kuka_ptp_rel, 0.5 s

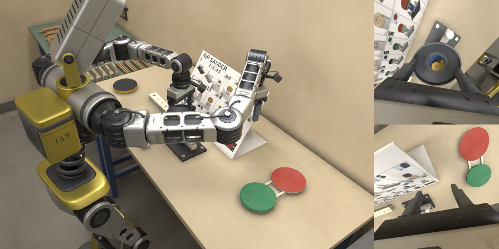R joints 94 49 -79 75 89 -104 46, 517 -331 222, 0 0 -100, -34 -94 0, 71. L joints 91 -4 -85 79 91 -95 0, 394 -103 164, 0 1 -100, -99 -11 0, 93. Torso joints 438. Base. Camera -330 -886 934, 55 57 -62, 72 -69 0

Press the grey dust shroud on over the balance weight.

R: PTP_REL {A1 0.00, A2 -0.25, A3 -0.04, A4 -0.59, A5 -0.04, A6 -0.01, A7 -0.34}
L: PTP_REL {A1 -1.36, A2 -0.05, A3 -0.93, A4 -0.34, A5 -1.11, A6 1.07, A7 -1.12}
L: GRIP(105.9)
SET_torso({t1 -0.8})
